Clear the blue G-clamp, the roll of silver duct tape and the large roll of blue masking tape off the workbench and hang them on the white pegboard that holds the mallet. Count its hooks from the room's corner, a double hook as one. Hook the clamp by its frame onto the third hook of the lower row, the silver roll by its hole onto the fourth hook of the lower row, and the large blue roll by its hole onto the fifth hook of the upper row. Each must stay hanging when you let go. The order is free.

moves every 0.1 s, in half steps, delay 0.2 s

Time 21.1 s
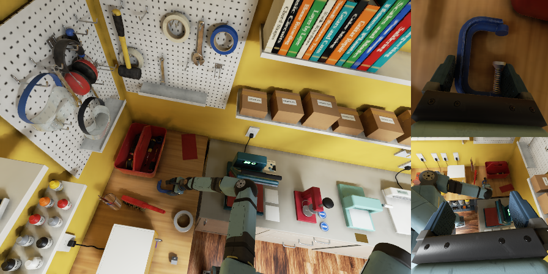C557 R630594280415548524515478597094e724653291 L479819352435576509514500599077e569711317

L484392515503500505500
L476394524505502507500
L471396530506504508500
L465400536509504511500
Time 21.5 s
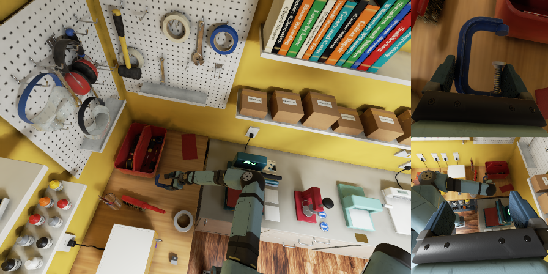C557 R631594279415548524515478596094e724653291 L477797354434574511514498599077e571693319

L463402542511504512500
L460408550512506513500
L458412559515508516500
L456418565517510517500
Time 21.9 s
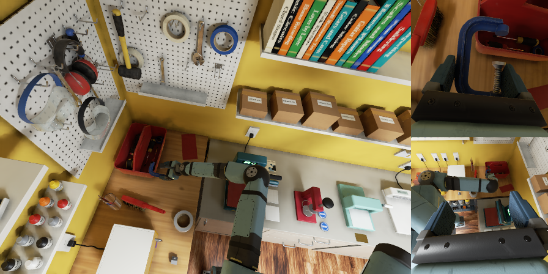C557 R630594279415548524515478596094e724653291 L469775363429568518518493598077e571681320

L456420570517510520500
L459422573520510523500
L463422574521512524500
L467422573523514526500
